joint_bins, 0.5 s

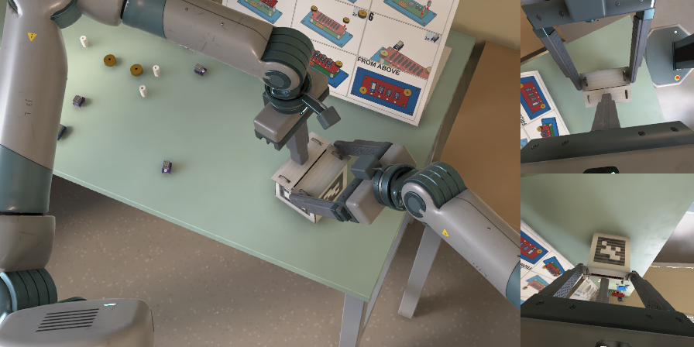R joints 91 33 -93 110 -76 40 -19, 559 68 94, 1 75 -66, -100 1 0, 113. L joints 120 30 -117 109 113 -68 158, 561 114 107, 0 -9 -100, -100 1 0, 0. Torso joints 560. Base. Camera 53 -283 1284, 33 32 -89, 62 -79 -5

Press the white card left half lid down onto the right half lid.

129 128 127 128 127 129 129 220 130 119 125 127 125 122 132 0 128 128 128 128
